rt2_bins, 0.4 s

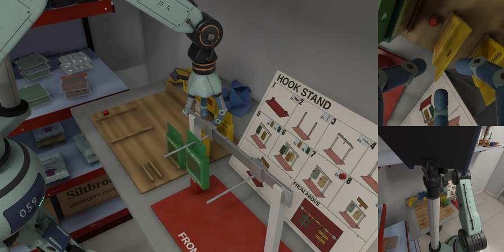R 465 291 143, 0 0 -100, 70 72 0, 40, tips 0 -28 147, 24 14 146, -24 14 146. Base. Camera 641 -471 672, -23 78 -58, 97 25 -4

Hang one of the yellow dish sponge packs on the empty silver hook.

0 129 129 121 128 128 128 184 128 128 128 128 128 128 128 128 128 128 128 128
